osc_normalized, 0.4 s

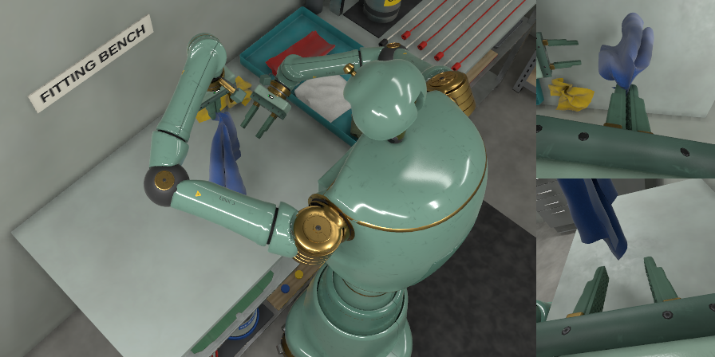R 515 -16 966, -7 90 -43, 100 7 0, 47. L 495 131 1213, 0 0 -100, 13 99 0, 3. Base. Camera -156 644 2330, 33 -36 -87, -73 -68 1

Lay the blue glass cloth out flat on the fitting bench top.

[-0.036, 0.037, -0.028, 0.005, -0.001, -0.018, 0.10, 0.000, 0.000, 0.000, 0.000, 0.000, 0.000, 0.91, 0.000, 0.000, 0.000]
